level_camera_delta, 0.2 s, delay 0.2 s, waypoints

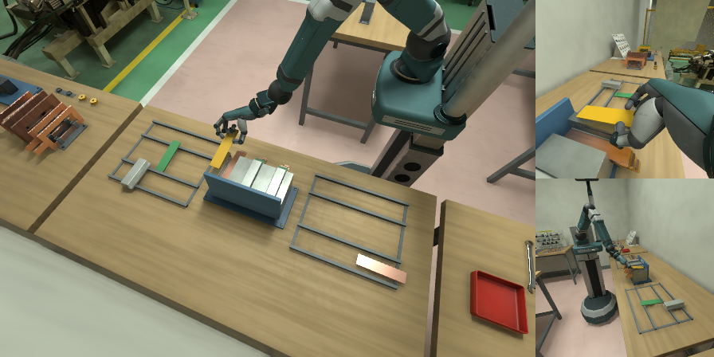R -139 688 539, -33 74 -58, -91 -8 41, 18, tips 17 23 107, 17 68 108, 6 44 63. Base. Camera 842, -1 87 50, 100 1 0

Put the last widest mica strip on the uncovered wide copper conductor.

R520508488501496502485t500505498i501494498m500500500 B499500500
